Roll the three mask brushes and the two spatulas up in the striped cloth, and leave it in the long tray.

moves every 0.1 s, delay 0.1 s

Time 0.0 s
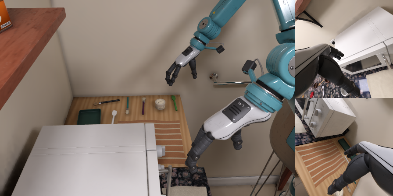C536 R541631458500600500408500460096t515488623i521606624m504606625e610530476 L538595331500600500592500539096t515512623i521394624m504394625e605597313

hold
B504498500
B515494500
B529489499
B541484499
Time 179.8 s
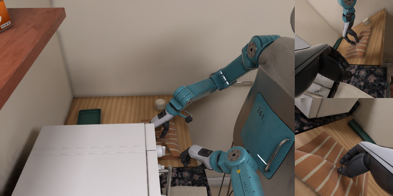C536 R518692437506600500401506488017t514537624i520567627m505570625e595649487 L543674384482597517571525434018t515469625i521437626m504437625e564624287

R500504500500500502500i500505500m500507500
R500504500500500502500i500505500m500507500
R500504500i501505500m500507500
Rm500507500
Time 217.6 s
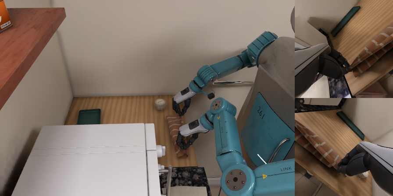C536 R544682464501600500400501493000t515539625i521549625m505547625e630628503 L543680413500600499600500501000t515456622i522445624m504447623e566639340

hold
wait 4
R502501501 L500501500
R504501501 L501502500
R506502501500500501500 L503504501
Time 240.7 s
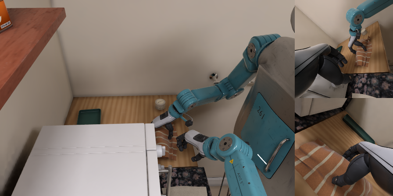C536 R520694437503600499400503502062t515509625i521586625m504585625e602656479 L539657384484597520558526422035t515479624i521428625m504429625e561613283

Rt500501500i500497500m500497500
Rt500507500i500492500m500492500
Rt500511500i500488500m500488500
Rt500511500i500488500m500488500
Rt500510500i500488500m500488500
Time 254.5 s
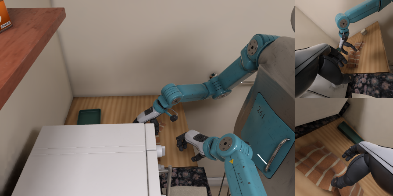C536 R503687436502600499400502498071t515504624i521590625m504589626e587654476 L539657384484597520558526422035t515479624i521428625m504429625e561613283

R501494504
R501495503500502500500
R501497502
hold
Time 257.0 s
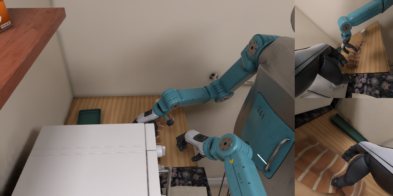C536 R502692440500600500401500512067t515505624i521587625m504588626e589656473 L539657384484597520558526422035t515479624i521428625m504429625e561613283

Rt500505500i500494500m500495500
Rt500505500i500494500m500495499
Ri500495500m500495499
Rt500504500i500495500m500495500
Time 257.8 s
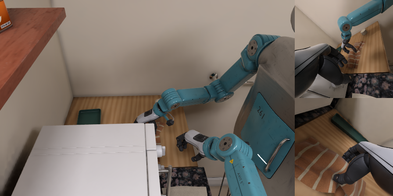C536 R502692440500600500401500512044t515516624i521574625m504576625e589656473 L539657384484597520558526422035t515479624i521428625m504429625e561613283

Rt500504500i500496500m500496500
Rt500504500i500496500m500495500
Rt500505500i500496500
Rt500505500i500496500m500496500
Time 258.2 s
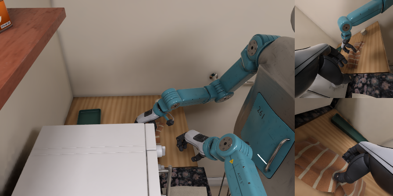C536 R502692440500600500401500512035t515520624i521569625m504570625e589656473 L539657384484597520558526422035t515479624i521428625m504429625e561613283

Rt500505500i500496500m500495500
Rt500505500i500496500
Rt500505500i500496500m500495500
Rt500505500i500496500m500495500
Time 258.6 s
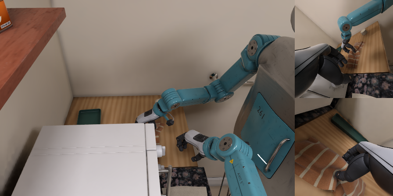C536 R502692440500600500401500512025t515525625i521565625m504565625e589656473 L539657384484597520558526422035t515479624i521428625m504429625e561613283

Rt500506500i500495500m500495500
Rt500506500i500495500m500495500
R500501500500501500500t500507500i500495500m500494500
Rt500504499m500496499
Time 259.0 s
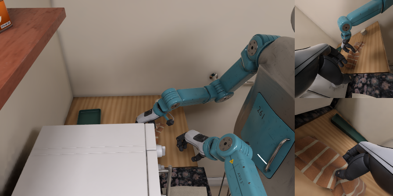C536 R502691440500600500401500512019t515527625i521561626m504562626e589656473 L539657384484597520558526422035t515479624i521428625m504429625e561613283

R500501500500500500500t501510497i499495498m500496498
Rt501515496i499492497m500494497
Rt501516496i499492497m500494498
hold
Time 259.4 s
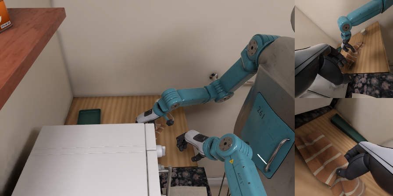C536 R502691440500600500401500512009t515533624i521557625m504558625e589656473 L539657384484597520558526422035t515479624i521428625m504429625e561613283

hold
hold
hold
hold
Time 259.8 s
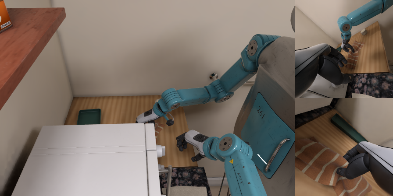C536 R502691440500600500401500513008t515535624i521557625m504557625e589656473 L539657384484597520558526422035t515479624i521428625m504429625e561613283

hold
hold
hold
hold
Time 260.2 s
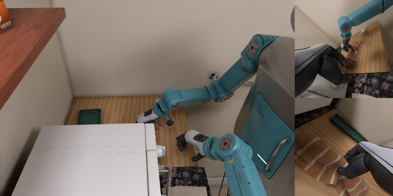C536 R502691440500600500401500512003t515538623i520555624m504557625e589656473 L539657384484597520558526422035t515479624i521428625m504429625e561613283

hold
hold
hold
hold
R501500500
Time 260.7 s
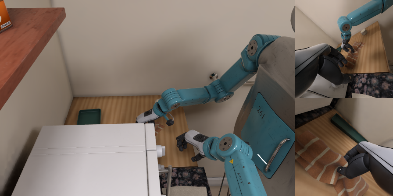C536 R502691440500600500401500512003t515538623i520554624m504557625e589656473 L539657384484597520558526422035t515479624i521428625m504429625e561613283

R501499500i500496499
R500497500
R499495500500499500500
R499493500500499501500m500498499
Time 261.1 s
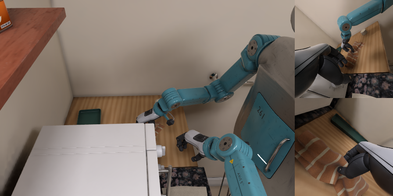C536 R502691440500600500401500512001t515539623i521554624m504556625e589656473 L539657384484597520558526422035t515479624i521428625m504429625e561613283

R499491501500499501500
R499491501500499501500
R498491501500498501500
R499491500500498502500
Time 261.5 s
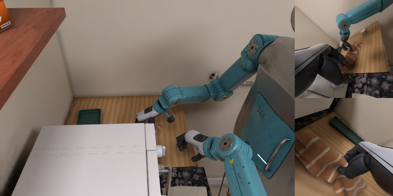C536 R502687440498600500401498511001t515539623i521554624m504555624e588656474 L539657384484597520558526422035t515479624i521428625m504429625e561613283

R499491500500498503500
R499493500500497504500
R499493501500497504500
R499494501500498503500
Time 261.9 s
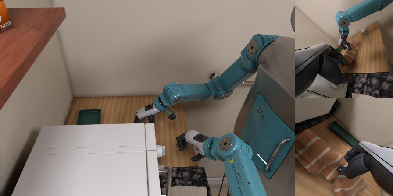C536 R501684440494600500400494507001t515539623i521554624m504555624e589655476 L539657384484597520558526422035t515479624i521428625m504429625e561613283

R498495501500498502500
R498496500500498502500
R498497500
hold
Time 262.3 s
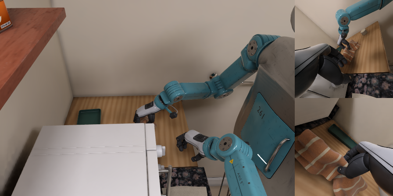C536 R500682440490600500401490504001t515539623i521554624m504555624e589654477 L539657384484597520558526422035t515479624i521428625m504429625e561613283

hold
hold
hold
hold
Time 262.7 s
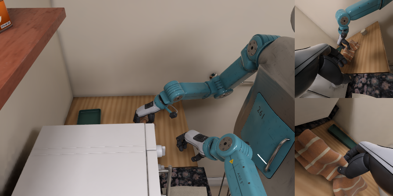C536 R500682440490600500401490504001t515539623i521554624m504555624e589654477 L539657384484597520558526422035t515479624i521428625m504429625e561613283

hold
hold
hold
hold
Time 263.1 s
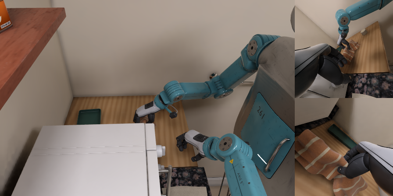C536 R500682440490600500401490504001t515539623i521554624m504555624e589654477 L539657384484597520558526422035t515479624i521428625m504429625e561613283

hold
hold
hold
hold
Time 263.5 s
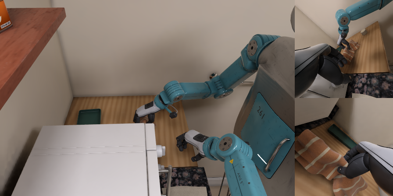C536 R500682440490600500401490504001t515539623i521554624m504555624e589654477 L539657384484597520558526422035t515479624i521428625m504429625e561613283

R499497500501500501500
R498495501
R496493501502499502500
R493491501502499503500
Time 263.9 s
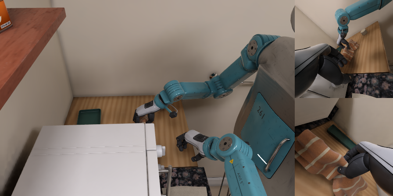C536 R499680441489599501401489504001t515539623i521554624m504555624e589654477 L539657384484597520558526422035t515479624i521428625m504429625e561613283

R490488501503499503500
R488487502503499503500
R483489502503499504500
R479491503502499504500
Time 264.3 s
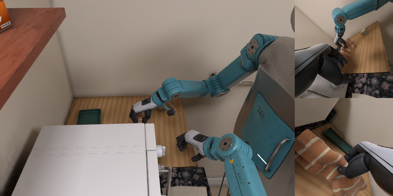C536 R495676441485599505401485502001t515539623i521554624m504555624e585653477 L539657384484597520558526422035t515479624i521428625m504429625e561613283

R477494503502499504500
R476496503502499504500e486495499
R476495502501499505500
R477494503501500505500
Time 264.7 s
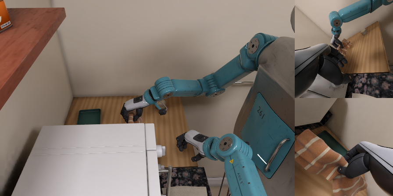C536 R485673443479597508402479500001t515539623i521554624m504555624e579651476 L539657384484597520558526422035t515479624i521428625m504429625e561613283

R477495502501500504500
R476496502501499504500
R474496502501499504500
R474497502501499505500
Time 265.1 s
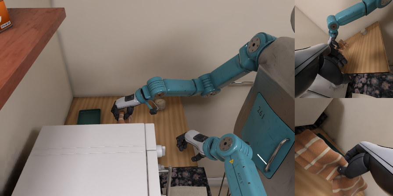C536 R474671444473596509404473498001t515539623i521554624m504555624e574650474 L539657384484597520558526422035t515479624i521428625m504429625e561613283

R475498501501500505500
R475499500501500504500
R475499500500500504500
R476500502500500505500
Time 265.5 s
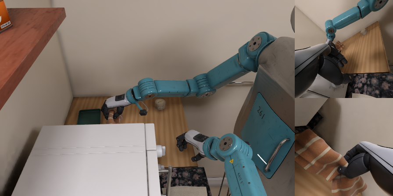C536 R463670444467594510405468498001t515539623i521554624m504555624e567648470 L539657384484597520558526422035t515479624i521428625m504429625e561613283

R477500503500499505500
R477500503501499505500
R476500503501500504500
R475501501500500504500
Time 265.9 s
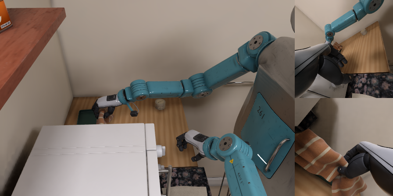C536 R453671446461592510408461497001t515539623i521554624m504555624e562645467 L539657384484597520558526422035t515479624i521428625m504429625e561613283

R477500501500500504500
R481499501500500504500
R485499502500500503500
R487500502500500503500
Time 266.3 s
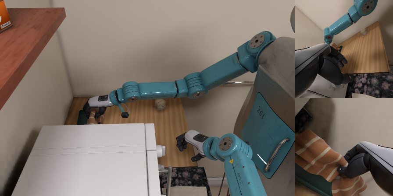C536 R443671446457590510410457497001t515539623i521554624m504555624e556642462 L539657384484597520558526422035t515479624i521428625m504429625e561613283

R490500500
R494500499
R497499500500500501500
hold
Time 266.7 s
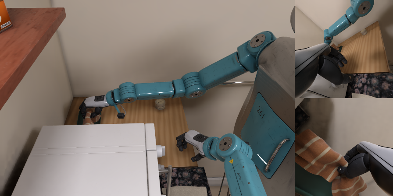C536 R439671447455589511411455497001t515539623i521554624m504555624e553640460 L539657384484597520558526422035t515479624i521428625m504429625e561613283

hold
hold
hold
hold
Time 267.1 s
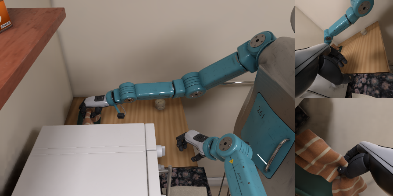C536 R439671447454588510411454497001t515539623i521554624m504555624e553640460 L539657384484597520558526422035t515479624i521428625m504429625e561613283

hold
hold
hold
hold
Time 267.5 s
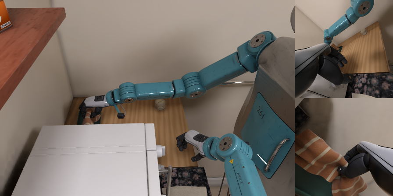C536 R439671447454588510411454497001t515539623i521554624m504555624e553640460 L539657384484597520558526422035t515479624i521428625m504429625e561613283

hold
hold
hold
hold
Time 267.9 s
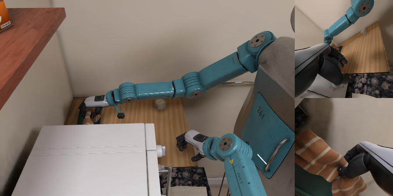C536 R439671447454588510411454497001t515539623i521554624m504555624e553640460 L539657384484597520558526422035t515479624i521428625m504429625e561613283

hold
hold
hold
hold
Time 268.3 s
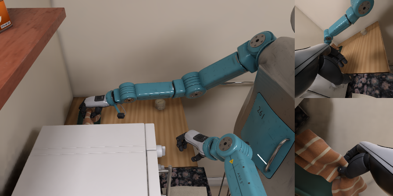C536 R439671447454588510411454497001t515539623i521554624m504555624e553640460 L539657384484597520558526422035t515479624i521428625m504429625e561613283

R499499500500499501500 L500497500
R497499500500499502500 L499494499501501500500
R496499500500499503500 L499490498
R495499500499498505500 L499487498500502500500
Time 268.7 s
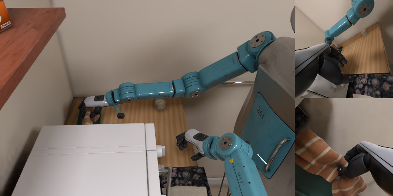C536 R438670447452587510412453496001t515539623i521554624m504555624e553640460 L538656384484596521557526422035t515479624i521428625m504429625e561612282

R495499500499498506500 L498484497500503500500
R494498501499498507500 L497481497500503500500
R494498500499497507500 L496479497500503500500
R494498500499497507500 L496480497500503499500
